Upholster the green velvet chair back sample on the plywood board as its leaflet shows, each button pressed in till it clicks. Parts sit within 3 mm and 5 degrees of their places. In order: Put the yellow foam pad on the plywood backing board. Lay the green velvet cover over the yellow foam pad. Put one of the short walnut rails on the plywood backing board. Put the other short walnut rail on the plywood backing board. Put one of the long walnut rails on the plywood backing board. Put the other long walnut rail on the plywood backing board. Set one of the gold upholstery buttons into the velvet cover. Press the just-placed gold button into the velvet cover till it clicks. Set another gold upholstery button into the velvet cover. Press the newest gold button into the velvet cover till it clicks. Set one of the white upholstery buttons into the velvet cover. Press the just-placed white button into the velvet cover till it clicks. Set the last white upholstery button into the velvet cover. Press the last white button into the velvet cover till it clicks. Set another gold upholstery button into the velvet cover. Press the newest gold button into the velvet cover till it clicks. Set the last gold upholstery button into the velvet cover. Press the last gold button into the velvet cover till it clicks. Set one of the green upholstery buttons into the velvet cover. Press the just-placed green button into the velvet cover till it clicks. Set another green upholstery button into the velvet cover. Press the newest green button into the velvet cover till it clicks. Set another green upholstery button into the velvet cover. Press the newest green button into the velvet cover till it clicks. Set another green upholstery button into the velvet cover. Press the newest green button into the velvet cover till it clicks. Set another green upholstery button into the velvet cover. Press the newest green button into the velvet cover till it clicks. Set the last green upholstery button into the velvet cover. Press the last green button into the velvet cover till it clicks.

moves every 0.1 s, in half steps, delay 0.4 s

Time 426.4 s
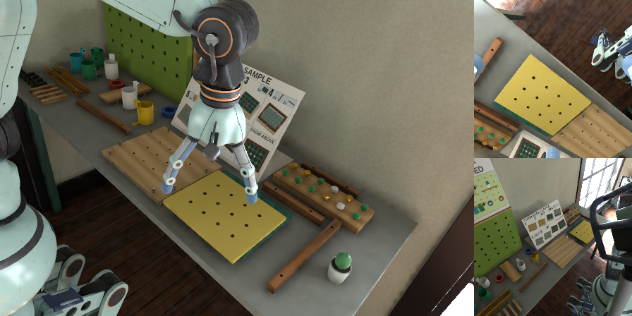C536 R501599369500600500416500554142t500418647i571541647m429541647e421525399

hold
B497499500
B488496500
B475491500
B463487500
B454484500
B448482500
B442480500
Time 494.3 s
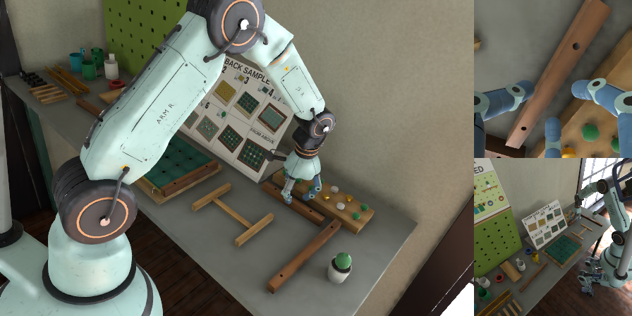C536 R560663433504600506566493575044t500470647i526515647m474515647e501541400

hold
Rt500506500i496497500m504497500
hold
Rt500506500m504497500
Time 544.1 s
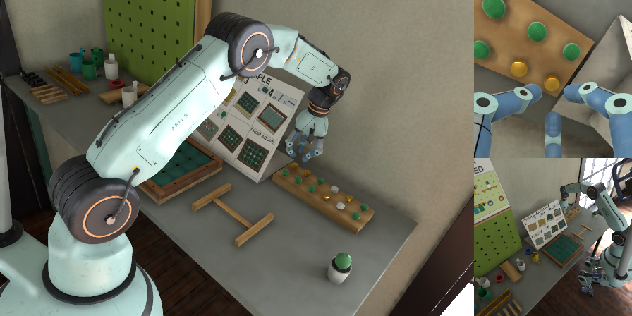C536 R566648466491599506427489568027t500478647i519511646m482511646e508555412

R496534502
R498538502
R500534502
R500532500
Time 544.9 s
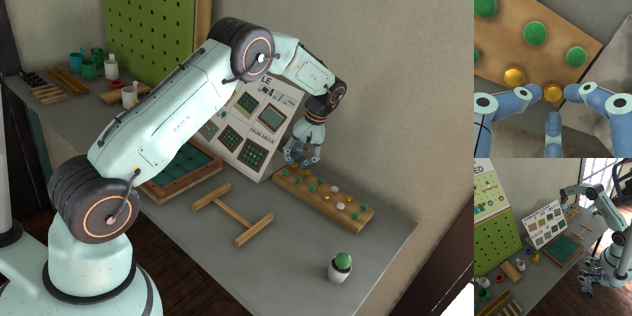C536 R565657466491599506427489568027t500478647i519511646m482511646e509558414

hold
Rt500505500i496498500m503498500
hold
Rt500505500m503497500
Rt500505500i496498500m504497500
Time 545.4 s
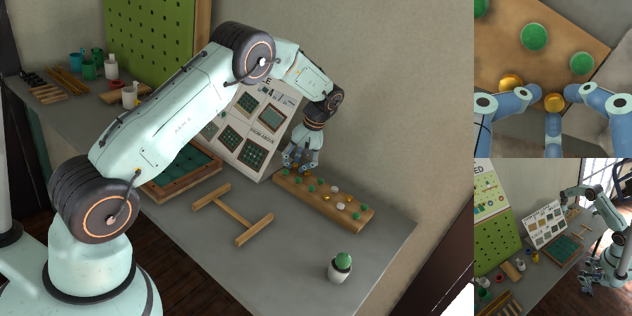C536 R565660466491599506427489568027t500478647i519511646m482511646e510559414

Rt500505500i496498500
Rt500503500i498499500m500501500
R500488500t500504498i494496497m506497497
R498464498t500509495i488493493m512493493
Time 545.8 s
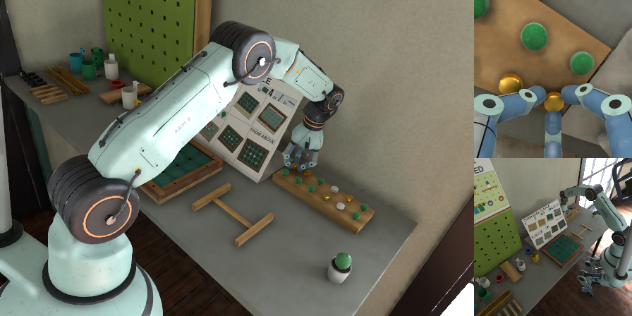C536 R566660466491599506427489568018t500484647i515509646m484509646e510559414

R496442490
R492430474i489494494
R477442456t500507496
R453470435
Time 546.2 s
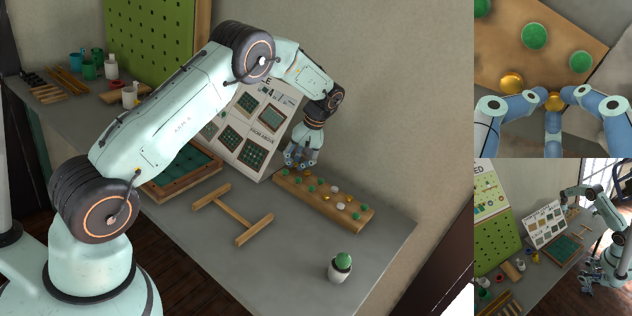C536 R565656466491599506427489568016t500486647i514508647m485509646e509557414

R437492425
R433498423t500508496i489494494
R431500425t500510495i487493493m513492493
R425502425t500511495i486492492m515491492
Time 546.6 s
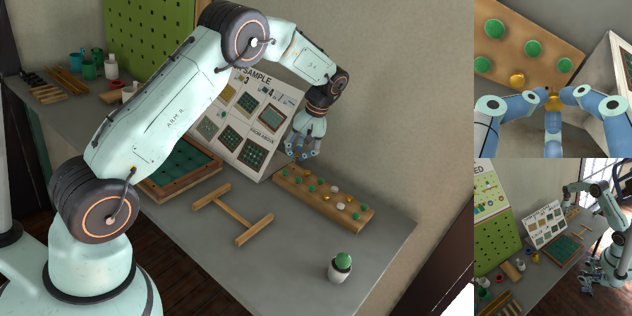C536 R560645457491599506427489568015t500486646i513508646m486508646e502545407

R417500437t500512494i485492491m515491491
R409496452
R402496476
R398498500
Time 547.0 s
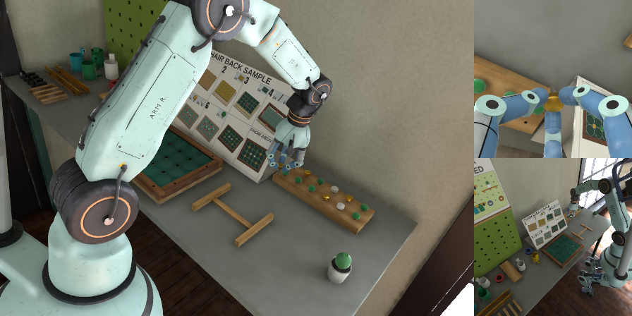C536 R545645440491599506427489568015t500486646i513508646m486508646e490533397

R398500520
R403500536
R411498549
R415498557
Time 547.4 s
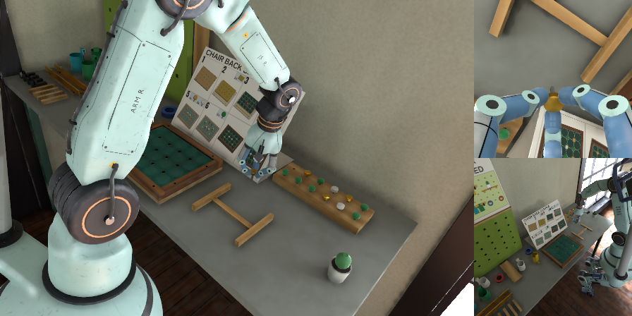C536 R523645434492599506427490568014t500486646i513507646m486508646e477525390

R419500565
R423500571
R425500573
R425500575
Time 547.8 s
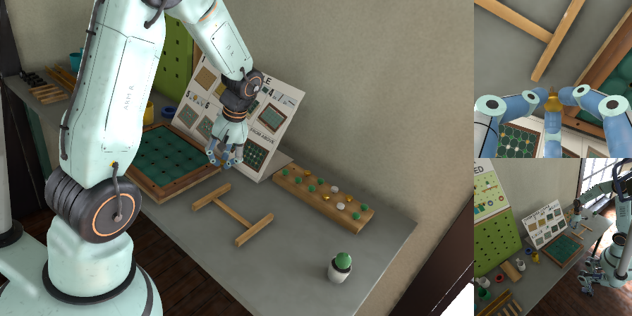C536 R503644444492600505427490568014t500486646i513507646m486508646e470523389

R427500575
R423500575
R425500575
R425502573
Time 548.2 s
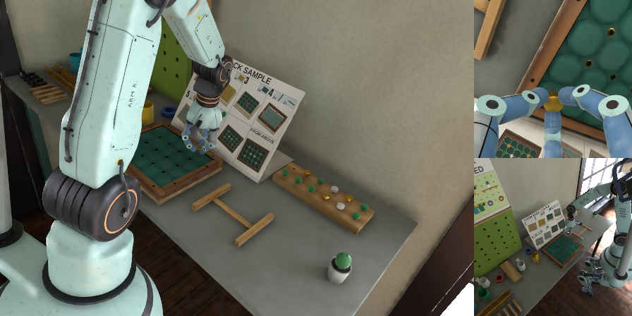C536 R487644459492600505427490568014t500486646i513507646m486508646e468525395

R425502573
R427504573
R437514561i485494491
R457532543
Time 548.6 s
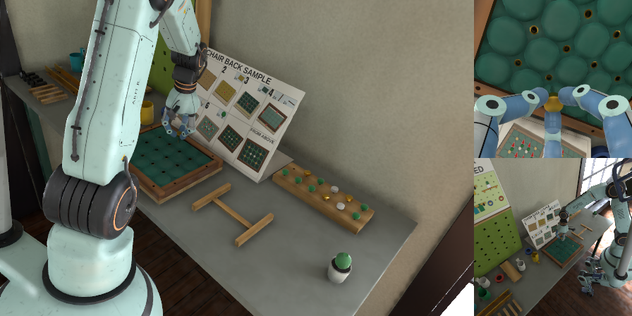C536 R472644473492600505427490568014t500486646i513507646m486508646e467527401

R478534526
R492518510
hold
hold
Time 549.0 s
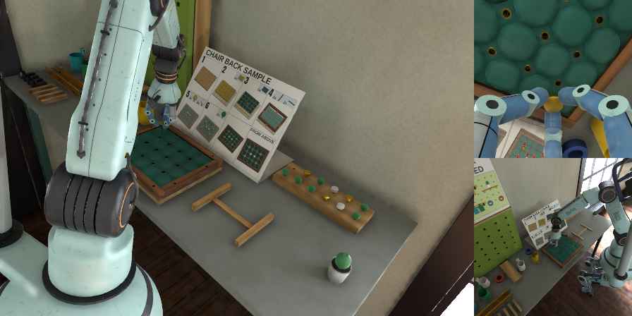C536 R457648487491600505427490568014t500486646i513508645m486508646e462534414

hold
hold
R500502500500500496500
R500502500498500492500
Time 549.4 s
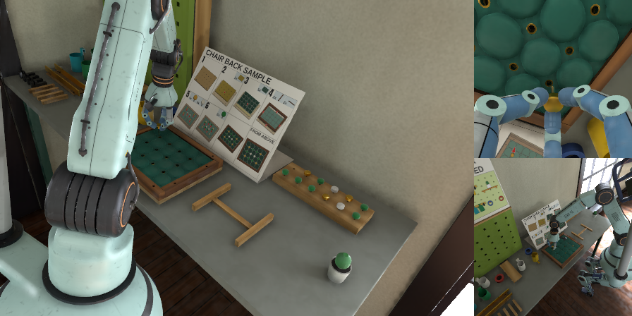C536 R456650489491599506427490568014t500486646i513508645m485508646e462535416

R500502500498500492500
R500502500498500492500
Ri486494493m516491491
R500502500500500498500
R500510500
